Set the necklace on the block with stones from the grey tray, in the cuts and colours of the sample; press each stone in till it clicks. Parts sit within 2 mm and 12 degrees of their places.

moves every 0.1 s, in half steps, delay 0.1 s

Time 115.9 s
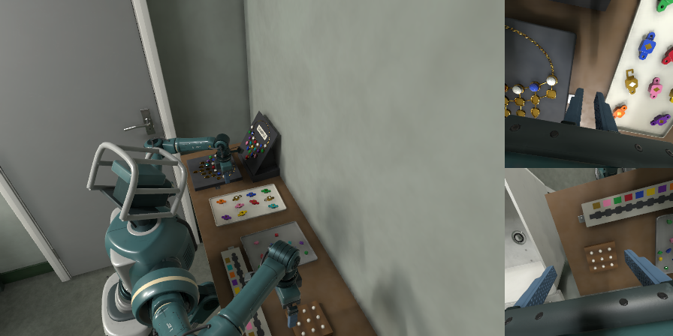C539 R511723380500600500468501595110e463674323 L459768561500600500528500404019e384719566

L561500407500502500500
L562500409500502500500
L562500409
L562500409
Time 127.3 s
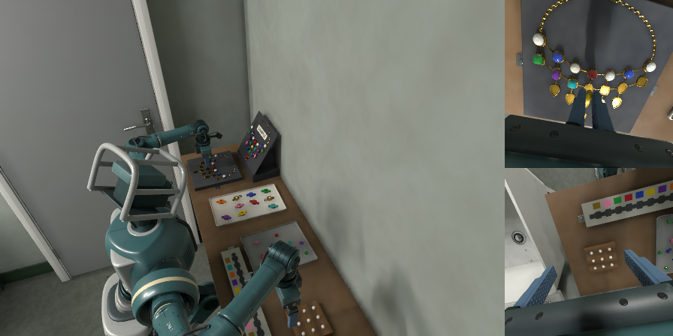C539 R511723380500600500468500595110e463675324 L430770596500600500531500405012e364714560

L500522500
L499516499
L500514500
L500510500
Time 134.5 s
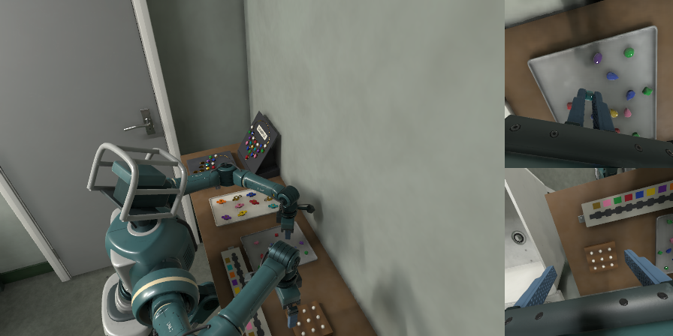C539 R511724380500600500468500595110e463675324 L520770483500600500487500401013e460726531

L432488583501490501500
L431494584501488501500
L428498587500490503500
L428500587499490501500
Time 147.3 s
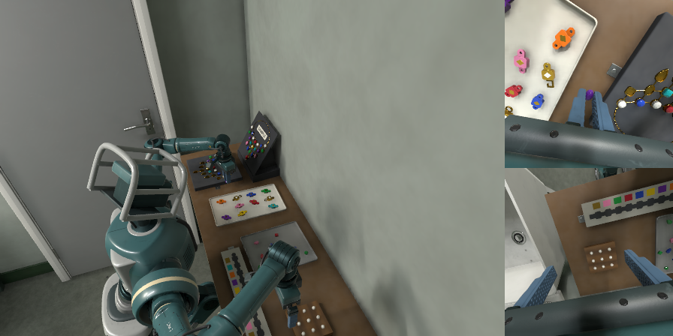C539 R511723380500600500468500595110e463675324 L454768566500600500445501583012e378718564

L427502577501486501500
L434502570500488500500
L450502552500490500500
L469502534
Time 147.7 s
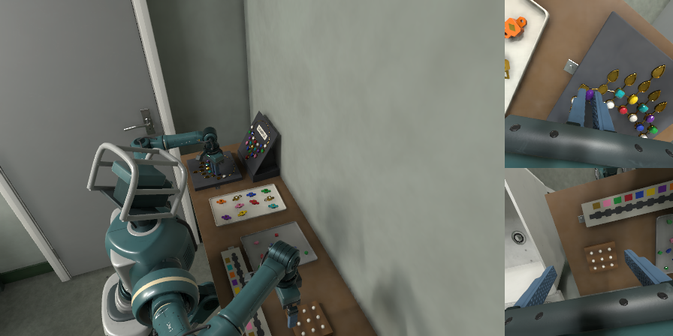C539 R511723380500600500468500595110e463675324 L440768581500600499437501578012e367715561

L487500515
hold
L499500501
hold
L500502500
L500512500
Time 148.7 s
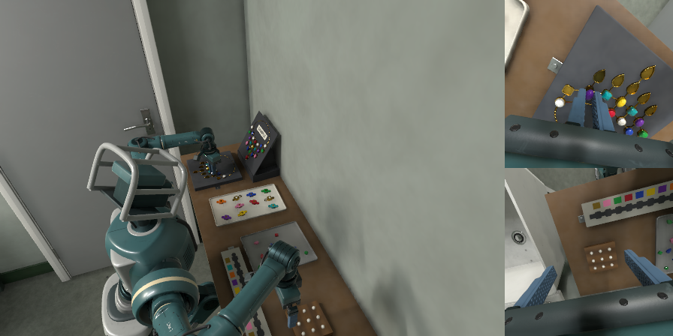C539 R511723380500600500468501595110e463675324 L438772583500600500437500578012e366715561

L500512500
L500512500
L500510500
L500510500
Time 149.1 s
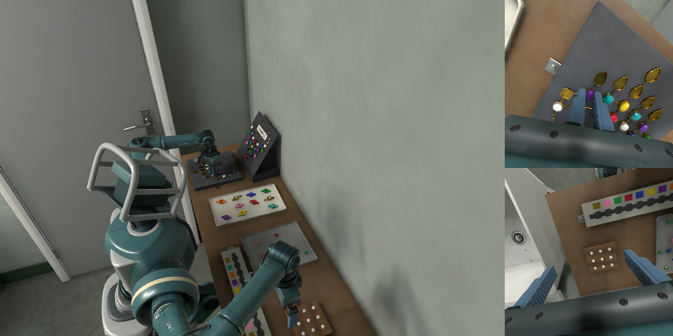C539 R511723380500600500468500595110e463675324 L438774583500600500437500578012e366715561

hold
hold
L500504500
L500500500
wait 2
L500502500
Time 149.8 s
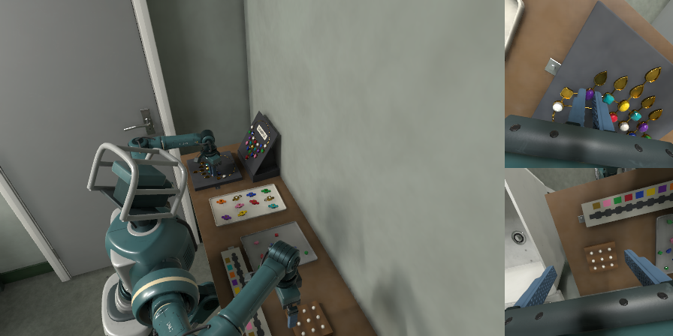C539 R511723380500600500468500595110e463675324 L438774583500600500437500578012e366715561

L500504500500500500514
L500504500500500500506
L500504500
hold
L500498500
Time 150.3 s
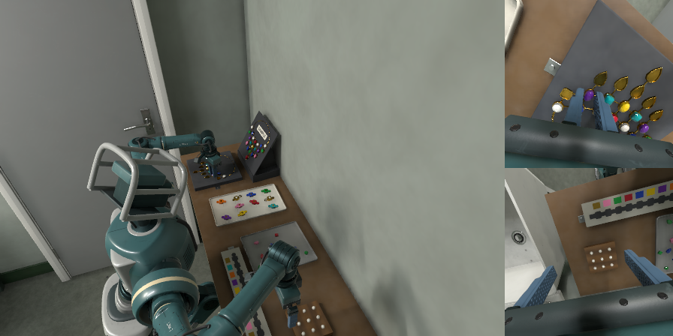C539 R511723380500600500468500595110e463675324 L438775583500600500437500578018e366715561

L500484500
L500470497
L507468488500498500500
L518476475500496500504
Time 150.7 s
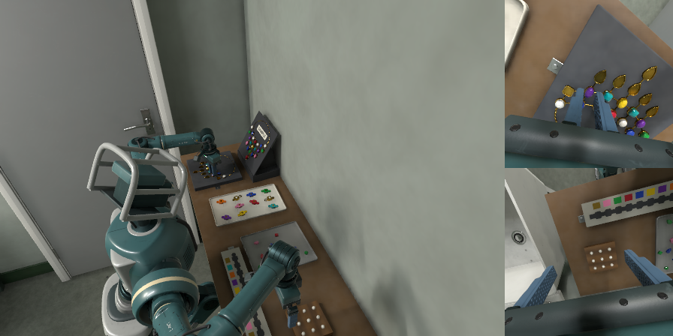C539 R511723380500600500468501595110e463675324 L438771582500600500437500578018e366715561

L534486452500494500500
L546492429500490500500
L557496414500490500500
L560498409500488500500
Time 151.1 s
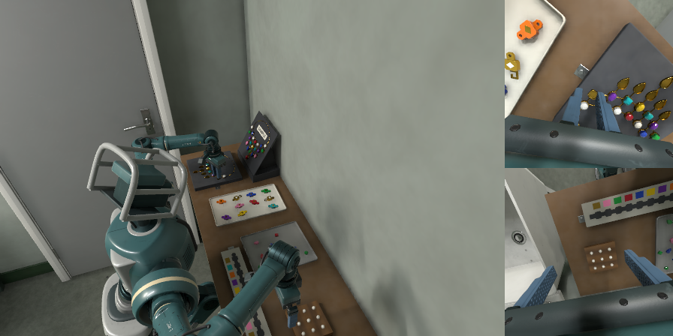C539 R511723380500600500468501595110e463675324 L447768569500600500432500573022e372716563

L561500407499488501500
L560500406497488500500e572514515
L561500407499488499500e577512512
L561500407500488500500e587512509
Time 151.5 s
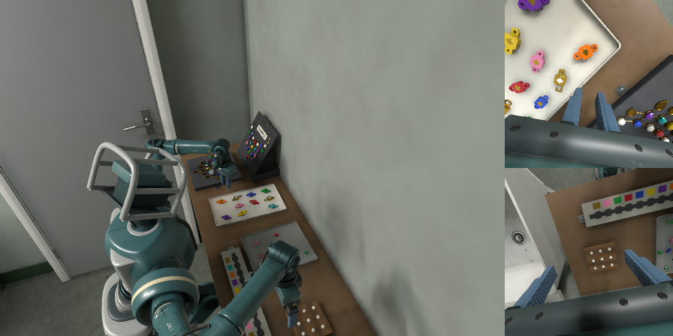C539 R511723380500600499468501595110e463674324 L459768551500600500427500568022e383719565

L561500407500488500500e593516503
L561498407499488499500e599514495
L561500407499488499500e599514489
L561500407500488500500e605510481
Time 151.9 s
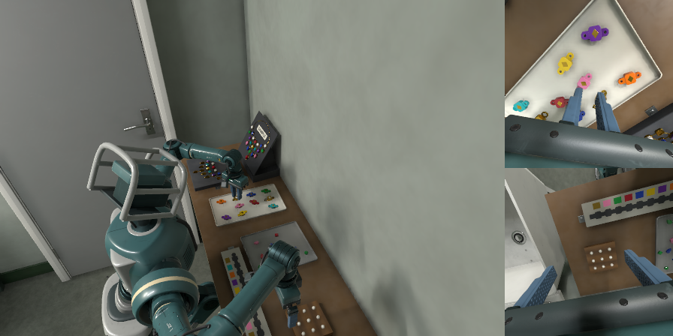C539 R511723380500600500468501595110e463675324 L471768532500600500421500561022e402722566

L561500407500488500500e603510475
L560500409500488500500e599508468
L560500409499488499500e600504458
L561500407499488499500
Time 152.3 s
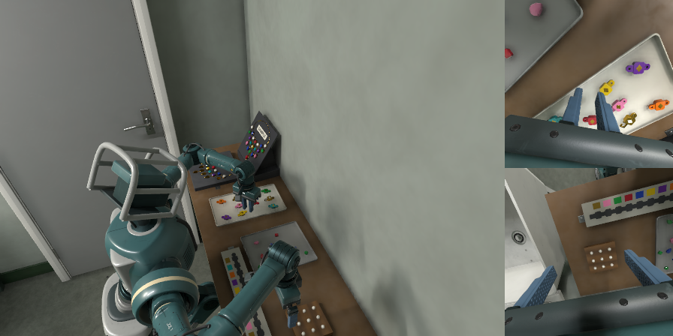C539 R511723380500600500468501595110e463675324 L486768510500600500415500553022e430724558

L561500407500488500500
L561498407500488500500
L558500407499488499500
L560500409499488499500
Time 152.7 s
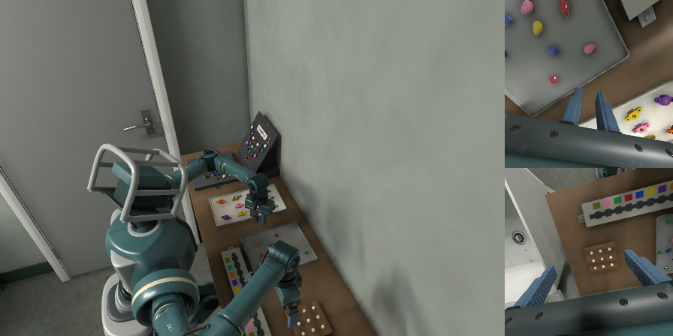C539 R511723380500600500468501595110e463675324 L497768493499600501411499546022e445725549

L561500407499488499500
L561500407499488499500
L563502406499488499500
L561506407500488500500
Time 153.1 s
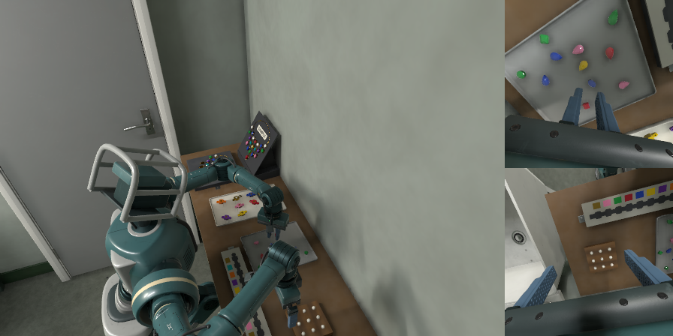C539 R511723380500600499468501595110e463675324 L511768471500600500407500537022e463724527

L558512413500490500500
L554514420500490497500
L540512440500492497500
L525510463
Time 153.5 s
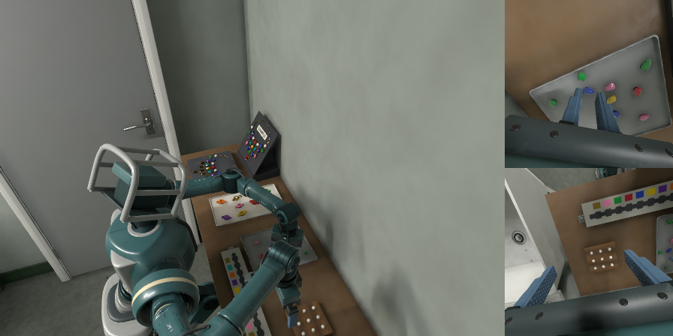C539 R511723380500600500468501595110e463675324 L522770454500600500405500530022e471723509

L513508485499498499500
hold
hold
hold
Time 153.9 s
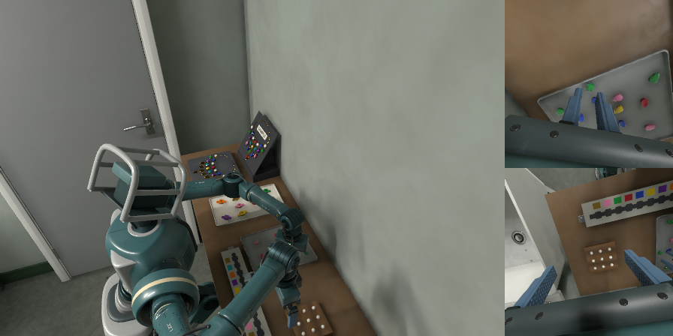C539 R511723380500600500468501595110e463675324 L523771452500600500404500529022e471723506

L500504500
L499510499
L497516500
L497520500
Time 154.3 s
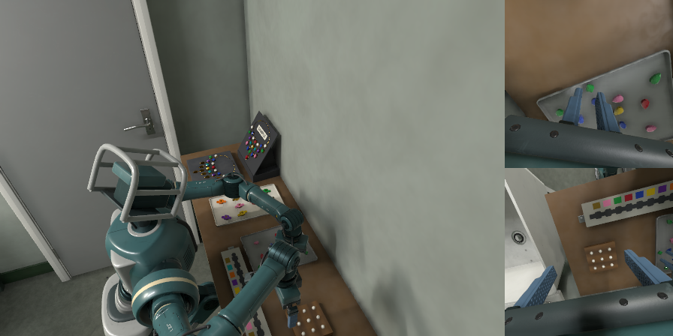C539 R511723380500600500468500595110e463675324 L523773452500600500404500529022e471724506

L499526501
L499528501
L501518501
L499508501
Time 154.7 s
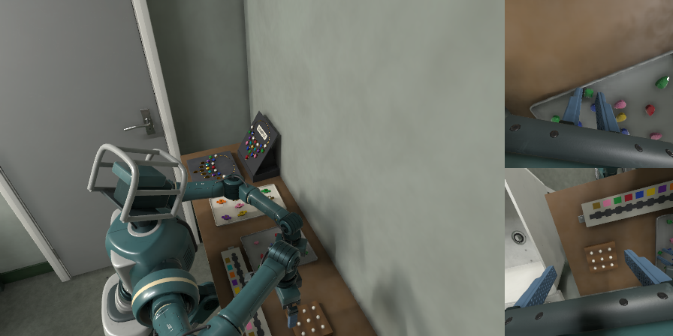C539 R511723380500600500468500595110e463675324 L523778452500600500404500530022e471727507

L490502504
L479502506
L473500509
L473502509
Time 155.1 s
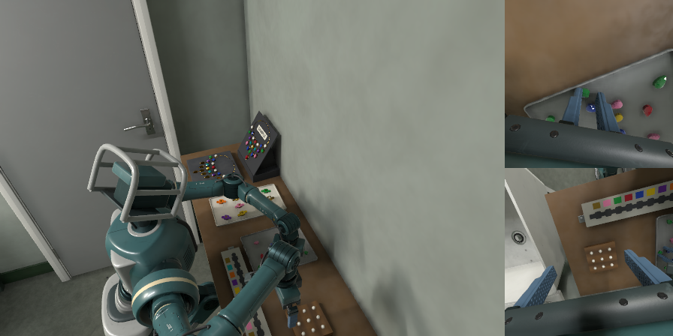C539 R511723380500600500468500595110e463675324 L519778453501600500404501530022e470727510

L483502505
L493500501
L501494499
L504486499
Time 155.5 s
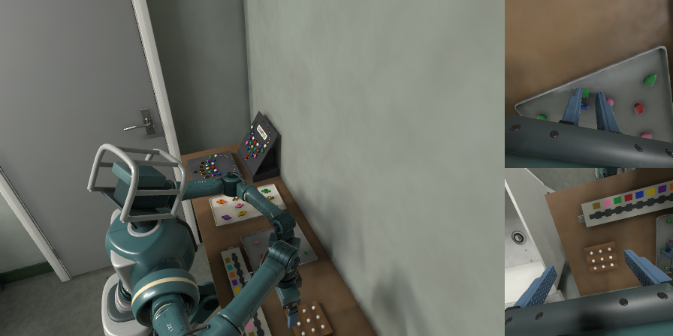C539 R511724380500600500468500595110e463675324 L517778454500600500404500529022e469727512

L506484500
L506488503
L506488503
L506486503
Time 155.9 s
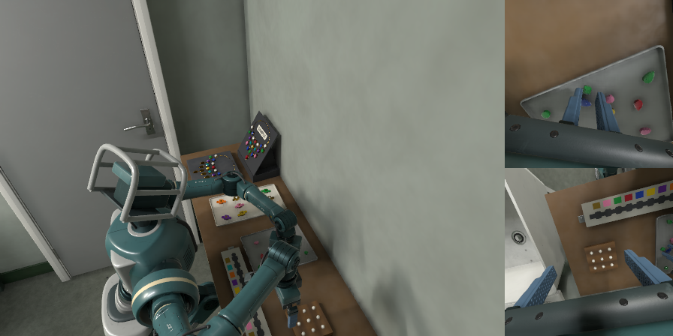C539 R511723380500600500468500595110e463675324 L518775454500600500404500529022e470726512

L504490502
hold
hold
L500508500500502500500
L500518500
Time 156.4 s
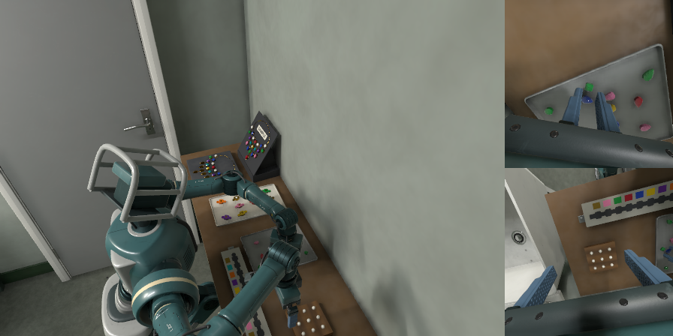C539 R511723380500600500468500595110e463675324 L519774455500600500404500529022e470725512

L500524500
L500524500
L500516500
L500510500
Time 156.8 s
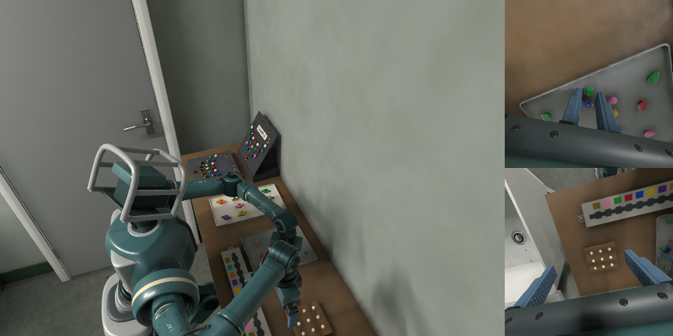C539 R511723380500600500468501595110e463675324 L519778455500600500405500530022e470728511

L500504500
hold
hold
L500500500500500500478
hold
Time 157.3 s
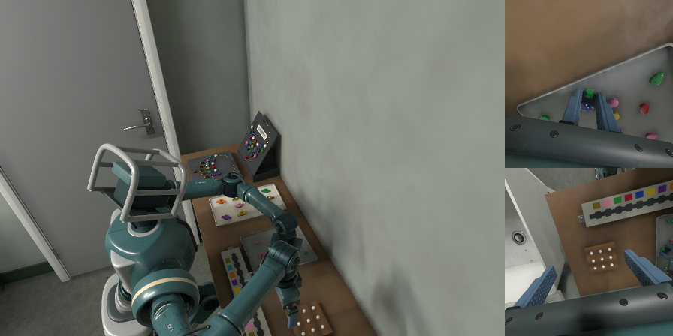C539 R511723380500600500468500595110e463675324 L519779455500600500405500530022e470728511

hold
hold
L500498500
L500486500
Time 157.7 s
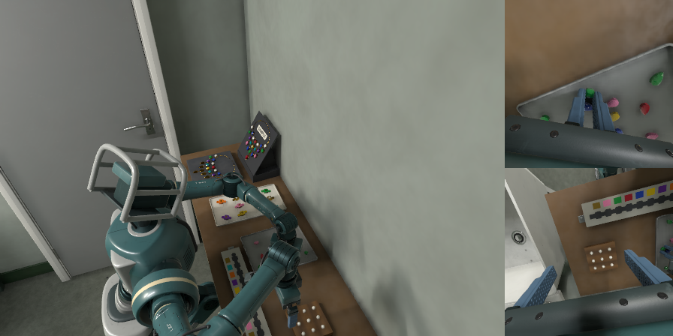C539 R511723380500600500468500595110e463675324 L519779455500600500405500530013e470728511

L500474500
L500478500
hold
hold
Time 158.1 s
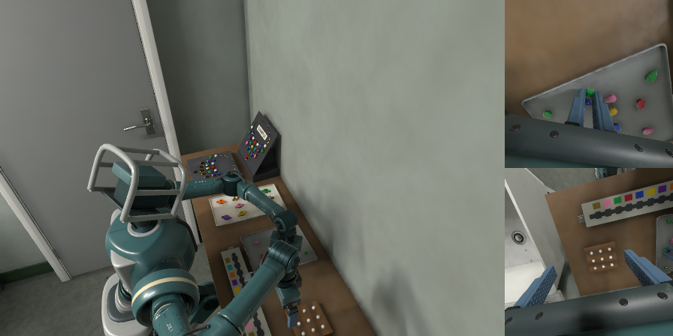C539 R511723380500600500468500595110e463675324 L519775455500600500405500530013e470726512

hold
L491482511500496500500
L482464528501488501500
L469462551500474500500
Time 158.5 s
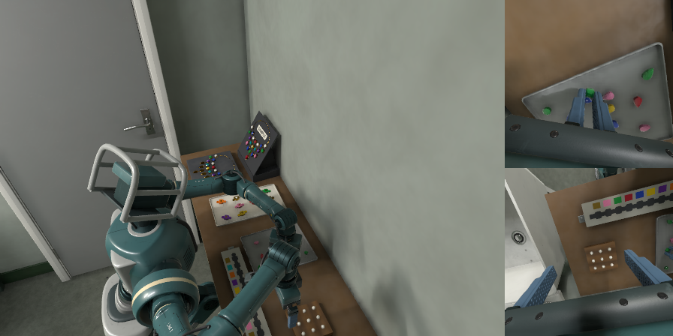C539 R511723380500600500468500595110e463675324 L517772457500600500404500527013e469724514

L457474571499462501500
L448484587499456501500
L443490594500452503500
L442496596501450501500e441516583
